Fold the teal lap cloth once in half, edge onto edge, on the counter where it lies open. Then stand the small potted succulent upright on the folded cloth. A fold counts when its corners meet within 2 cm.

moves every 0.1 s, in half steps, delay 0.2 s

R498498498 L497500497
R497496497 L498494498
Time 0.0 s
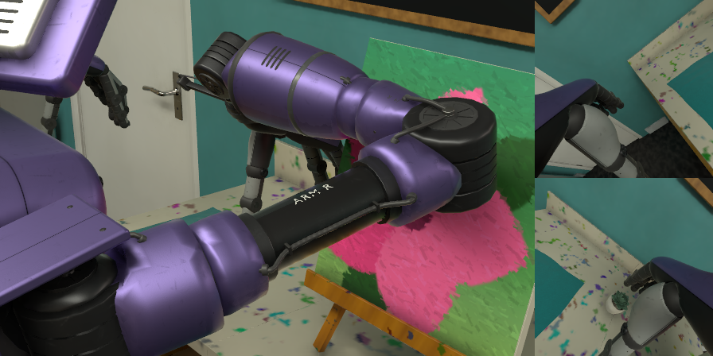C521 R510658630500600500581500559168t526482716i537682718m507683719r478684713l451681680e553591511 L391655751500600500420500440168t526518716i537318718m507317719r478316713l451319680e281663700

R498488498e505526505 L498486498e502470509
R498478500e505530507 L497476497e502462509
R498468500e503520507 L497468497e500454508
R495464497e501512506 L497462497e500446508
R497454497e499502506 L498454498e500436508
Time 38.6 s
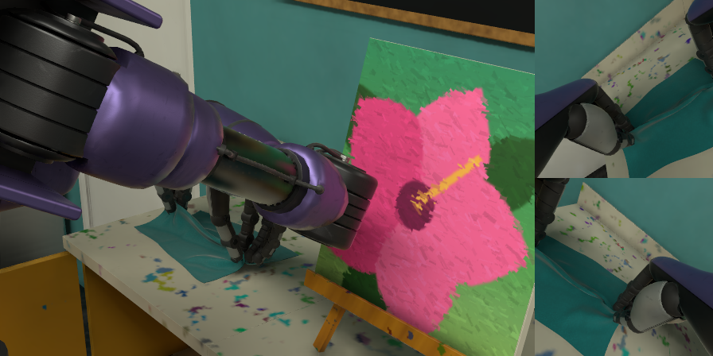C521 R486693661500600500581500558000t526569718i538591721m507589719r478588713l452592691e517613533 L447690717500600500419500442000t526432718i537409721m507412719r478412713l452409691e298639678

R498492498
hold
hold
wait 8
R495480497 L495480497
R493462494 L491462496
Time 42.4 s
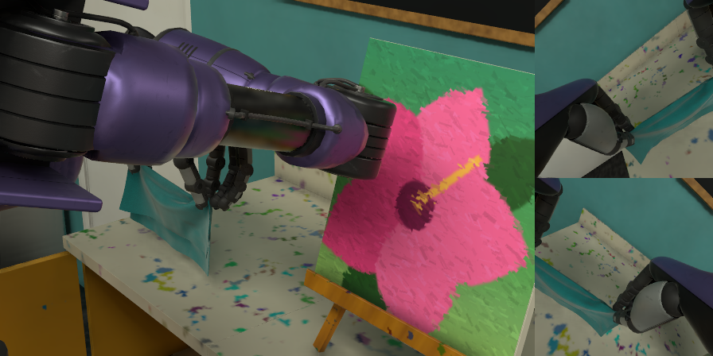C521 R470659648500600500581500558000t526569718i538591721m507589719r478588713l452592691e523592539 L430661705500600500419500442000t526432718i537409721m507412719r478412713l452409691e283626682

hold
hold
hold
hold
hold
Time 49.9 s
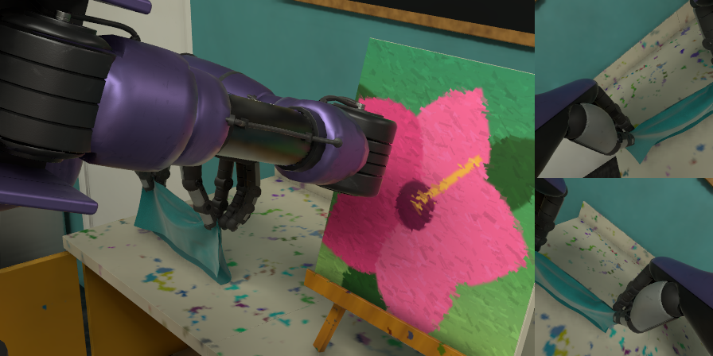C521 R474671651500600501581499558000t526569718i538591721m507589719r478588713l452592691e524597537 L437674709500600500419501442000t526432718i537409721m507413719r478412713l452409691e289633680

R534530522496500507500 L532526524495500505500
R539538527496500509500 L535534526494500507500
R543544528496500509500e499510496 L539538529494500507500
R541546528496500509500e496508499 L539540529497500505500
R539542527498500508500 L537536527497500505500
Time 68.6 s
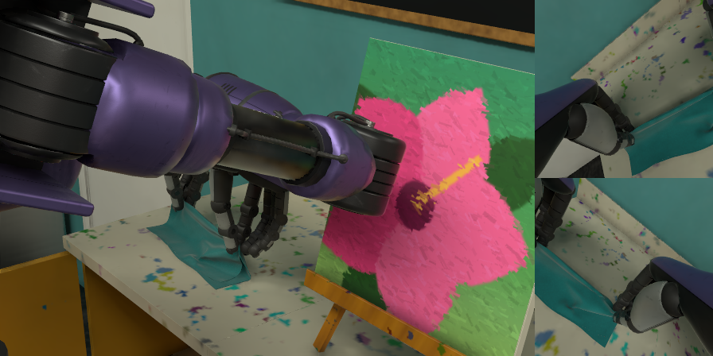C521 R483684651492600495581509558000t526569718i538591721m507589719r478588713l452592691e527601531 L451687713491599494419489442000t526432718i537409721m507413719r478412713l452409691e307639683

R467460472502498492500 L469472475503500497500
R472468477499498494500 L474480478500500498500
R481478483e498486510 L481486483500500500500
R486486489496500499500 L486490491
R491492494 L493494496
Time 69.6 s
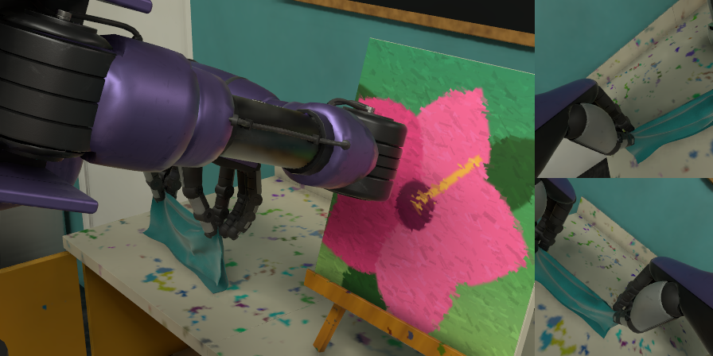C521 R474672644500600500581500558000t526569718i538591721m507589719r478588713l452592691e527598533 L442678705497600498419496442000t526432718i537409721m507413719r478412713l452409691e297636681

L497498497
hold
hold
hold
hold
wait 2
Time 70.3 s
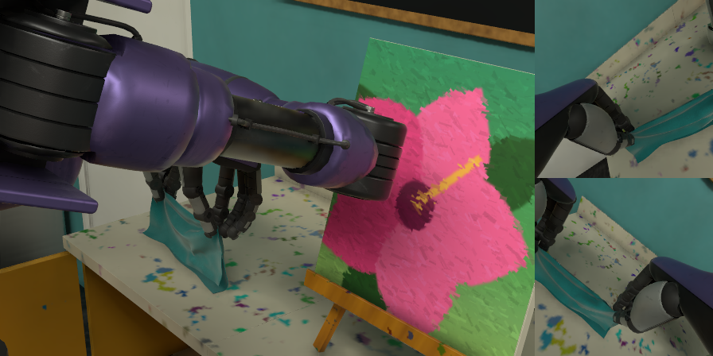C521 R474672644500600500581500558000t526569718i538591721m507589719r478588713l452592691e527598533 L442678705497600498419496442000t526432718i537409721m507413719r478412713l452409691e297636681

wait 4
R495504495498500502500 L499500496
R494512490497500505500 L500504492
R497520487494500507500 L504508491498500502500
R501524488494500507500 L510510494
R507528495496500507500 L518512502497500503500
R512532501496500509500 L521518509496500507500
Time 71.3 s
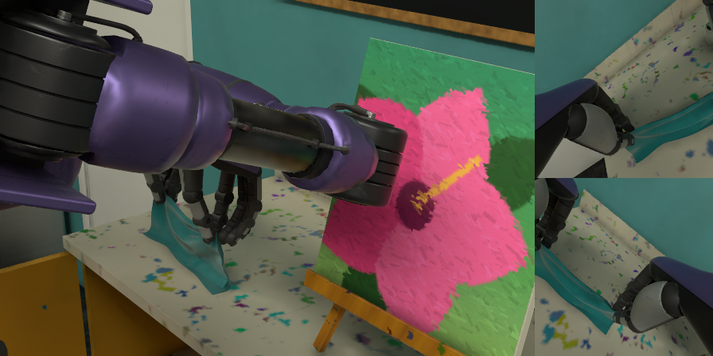C521 R474676642495600496581506558000t526569718i538591721m507589719r478588713l452592691e527600531 L444680704496600497419495442000t526432718i537409721m507413719r478412713l452409691e299637680

R519536506494500509500e507510487 L528524512494500507500
R524538512496500507500e504508491 L533526518494500507500
R524536514497500505500 L532528520495500505500
R523534515499500506500 L532526522497500503500
R519530515 L527526516497500503500
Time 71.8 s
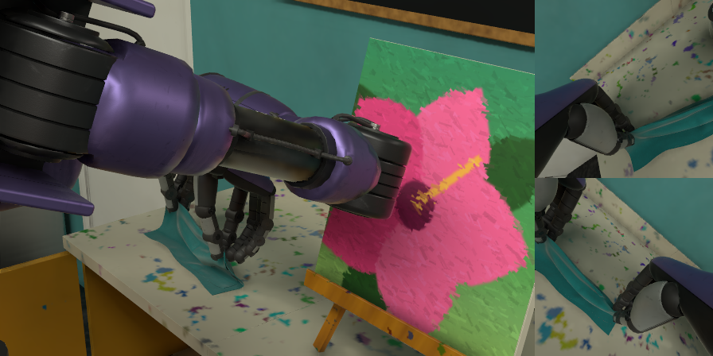C521 R479687644488599490580516558000t526569718i538591721m507589719r478588713l452592691e527603529 L451687708488599491420485443000t526432718i537409721m507413719r478412713l452409691e313640683

R518526512502502502500 L522524513500500502500
R512518509 L516520510
R507512506502500500500 L509514506502498498500
R502504502 L502504502
R500500498
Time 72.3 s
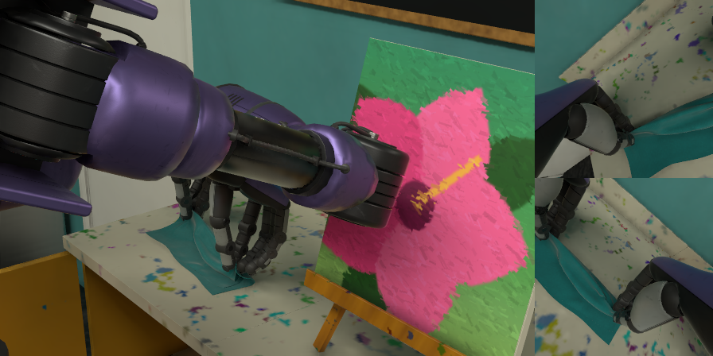C521 R483694647484598488579520557000t526569718i538591721m507589719r478588713l452592691e526606529 L457694711483598488420480443000t526432718i537409721m507413719r478412713l452409691e322641683

hold
hold
L498498500500500498500
hold
hold
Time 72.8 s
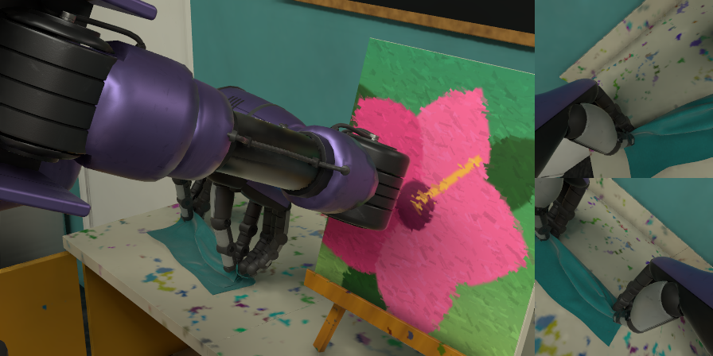C521 R483694647485598489580519558000t526569718i538591721m507589719r478588713l452592691e527606528 L457694711484598489420481443000t526432718i537409721m507413719r478412713l452409691e321642683

hold
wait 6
R503500503 L498500500
R508500508 L498502500
R514502511 L498504500498500502500
R514502511 L498504500
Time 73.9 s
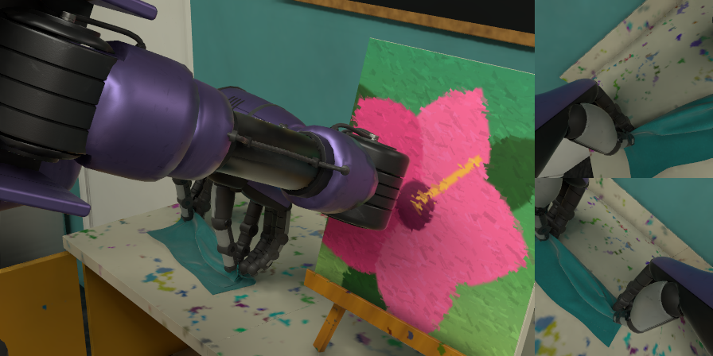C521 R484694648485598489580519557000t526569718i538591721m507589719r478588713l452592691e526606528 L457694712485598489420481443000t526432718i537409721m507413719r478412713l452409691e321642683

R514502511e498494508 L500504500
R510500508
R505498503 L498500498
L498498498500500500500
hold
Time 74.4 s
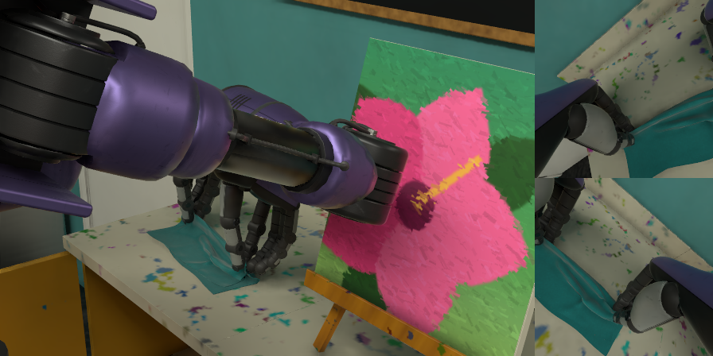C521 R488695651484598488579520558000t526569718i538591721m507589719r478588713l452592691e526605530 L458695712484598488420480443000t526432718i537409721m507413719r478412713l452409691e322642683

R498498498
hold
hold
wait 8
R496498499498500502500t501513496i498491497m500499499r500502500l500502500
R496498499497500503500t501501498i499506500m500509500r500511501l499510501
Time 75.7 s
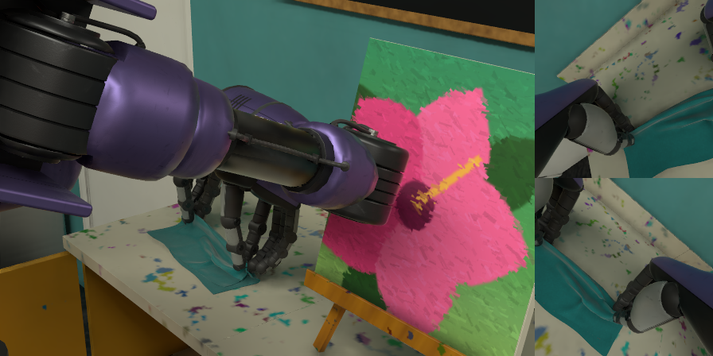C521 R488695651485598489580519558000t526569718i538591721m507589719r478588713l452592691e526605529 L458695712484598488420480443000t526432718i537409721m507413719r478412713l452409691e322642683

R495498497497500505500t500488499i499516499m500519500r500522501l500518500
R495500495497500505500t501483500i500519500m500521501r501516500l500514500
R495500497497500505500t500483501i500518501r500512499l501510499
R493500496497502505500t500492500i500507499r500506499l500509500
R491500496497500503500t500498500l500507500
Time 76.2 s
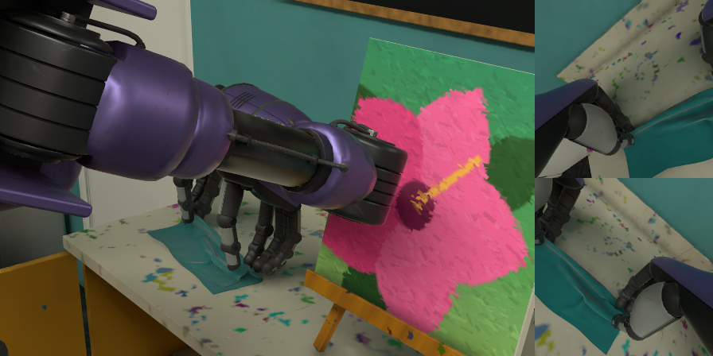C521 R487695650480597486579524557031t526554718i537611721m507611719r478609713l452609691e526605530 L458695712484598488420480443000t526432718i537409721m507413719r478412713l452409691e322642683

R493502496497500503500i500499499
R493504496497500503500
R493504496497500503500
R491504496
R491502496
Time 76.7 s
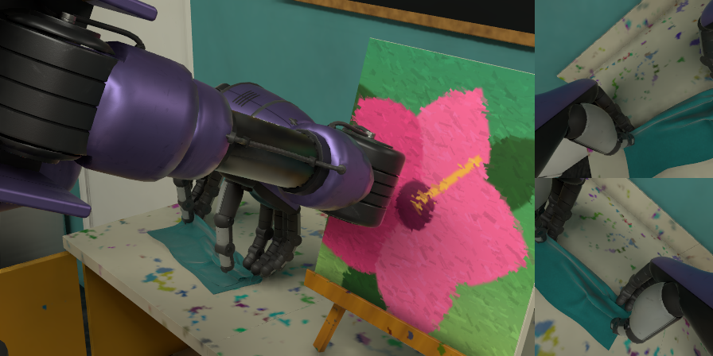C521 R485696650476596483578529556034t526552718i537612719m507612719r478613713l452616691e525606530 L458695712484598488420480443000t526432718i537409721m507413719r478412713l452409691e322642683

R489500493
R491500494
hold
hold
hold
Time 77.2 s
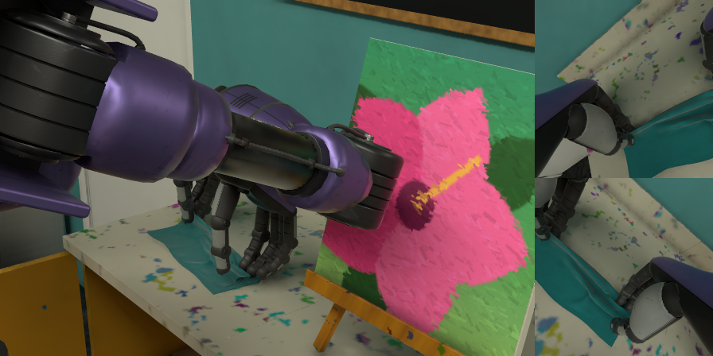C521 R483697649476596483578529556034t526552718i537612719m507612719r478613713l452616691e525607530 L458695712484598488420480443000t526432718i537409721m507413719r478412713l452409691e322642683

hold
hold
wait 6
R493500494508500490500t500498500i500502500m500502500r500502500l500502500
R488502491515500477500
R484506488518500473500r500501500e496506499
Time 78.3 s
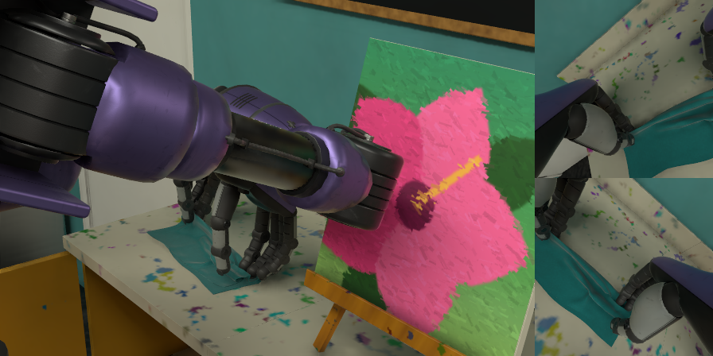C521 R484697649477596484578528556034t526552718i537612719m507612719r478613713l452616691e525607529 L458695712484598488420480443000t526432718i537409721m507413719r478412713l452409691e322642683

R484508490515500477500
R489508493510500482500
R493508494507500487500
R495504497504500491500
R495504497503500495500
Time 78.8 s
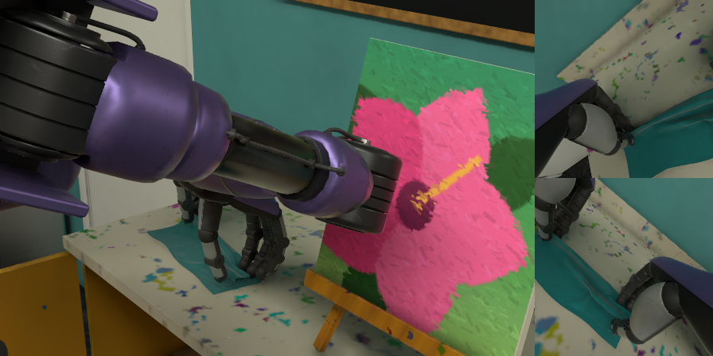C521 R482699648498600499581502558038t526550718i537614719m507614719r478615713l452618691e524609529 L458695712483598488420479443000t526432718i537409721m507413719r478412713l452409691e322642683

hold
hold
hold
hold
hold
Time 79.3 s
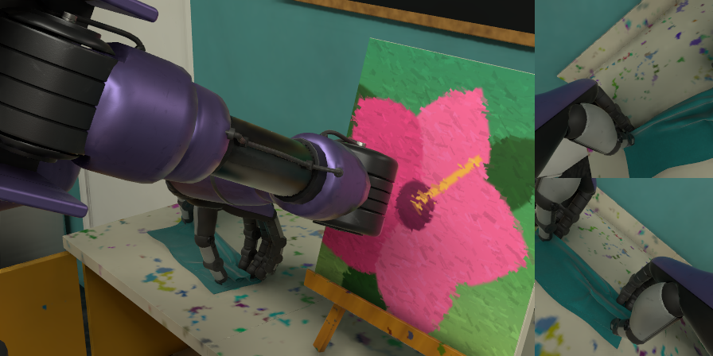C521 R482699648501600501581498558037t526550717i537614719m507614719r478615713l452618691e524609529 L458695712484598488420480443000t526432718i537409721m507413719r478412713l452409691e322642683

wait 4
R497504497t501497500i500502500m500503500r500502500l500502500
R495504495t501487500i500511500m500511500r500511500l500511500
R494502492t501481500i500514500m500514500r500514500l500514500
R492502492t500481501
R491504494t500486500r500504500
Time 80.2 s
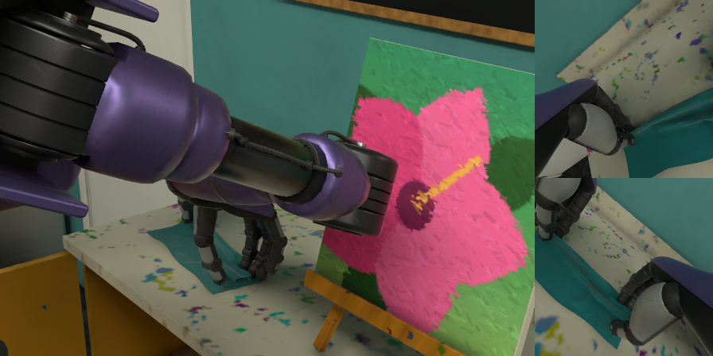C521 R482699648501600501581499558056t527541717i537623719m507623719r478625713l452628691e524610529 L458695712484598488420480443000t526432718i537409721m507413719r478412713l452409691e322642683

R491504494i500501500
R491504494t500495500
R492502492t500499501i500499500m500499500r500497500l500497500
R492502492t500510500i500495499m500497499r500494500l500494500
R491502494t501520498i500491499m500495499
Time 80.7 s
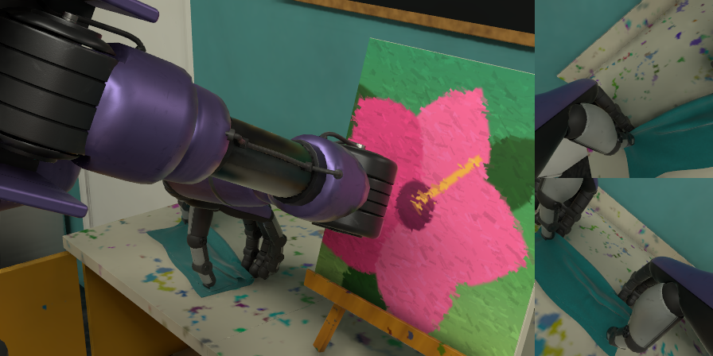C521 R480699647501600501581499558072t527530717i537628719m507628719r478628713l452632691e523610529 L458695712484598488420480443000t526432718i537409721m507413719r478412713l452409691e322642683

Rt501526496i499489498m500494498
Rt501516497m500495499r500497500l500497500
Rt500503500i500497500m500496500r500495500l500494500
R497498497t499495502m500497501r500494500l500494500
Rt499493502r500495500l500495500
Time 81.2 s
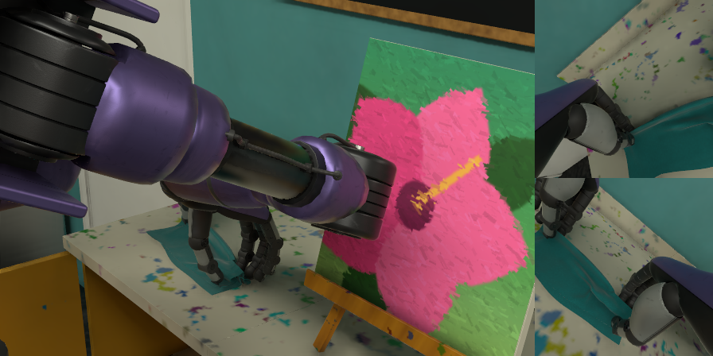C521 R479700646501600501581498558037t528555714i536616718m507620718r478620713l452624691e523611529 L458695712484598488420480443000t526432718i537409721m507413719r478412713l452409691e322642683

Ri500500501m500498501r500496500l500496500
Rt499496501r500497500l500497500
Rt499496501l500498500
Rm500499500r500498500l500498500
Rr500498500
hold
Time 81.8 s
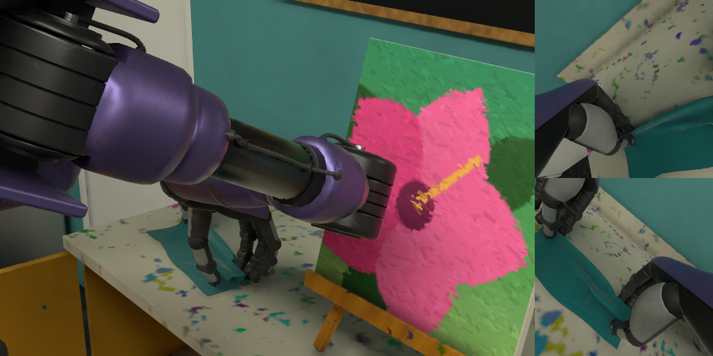C521 R479699646501600501581499558043t527548716i537616719m507617719r478612713l452616691e523610529 L458695712484598488420480443000t526432718i537409721m507413719r478412713l452409691e322642683

Rl500499500
hold
Rt500497501
Rt500495501i500503500m500502500r500504500l500504500
R498502498t500491501i500508500m500508500r500511500l500511500
R498502498498500502500t500489501i500512500m500511500r500516500l500516500
Rt500489501m500509500r500513500l500513500
Rt500491500e502496500
R497502497500498502500t500493500i500502500
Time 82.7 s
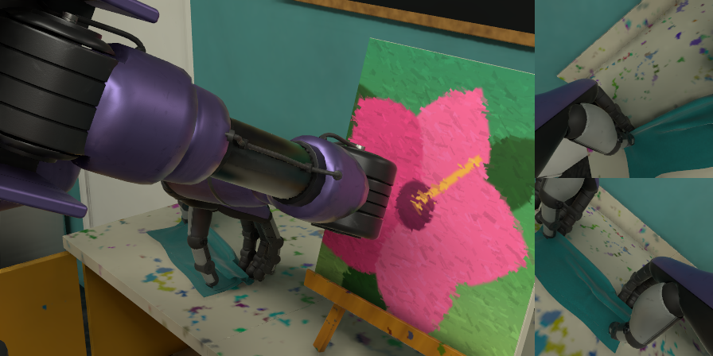C521 R479699646500600500582500558063t526539717i537627719m507627719r478628713l452631691e523610529 L458695712484598488420480443000t526432718i537409721m507413719r478412713l452409691e322642683

Rt500494500
R498502498
Rt500498501i501501501
Rt500503500m500499500r500495500l500495500
Rt500509500i500498500m500498500
Rt501514498i500495499m500496499r500495500l500495500
